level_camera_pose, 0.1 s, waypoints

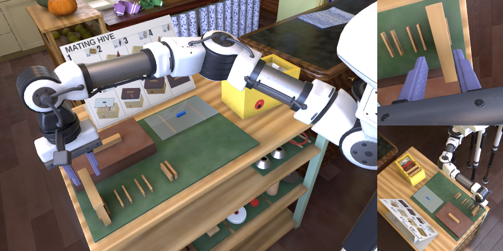R -270 445 386, 1 100 0, -83 0 -55, 36. Base. Camera 594, -6 64 76, 100 9 0
R433611346501600500417500445036 B500500500

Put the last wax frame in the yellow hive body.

R431614346500600500416500446036
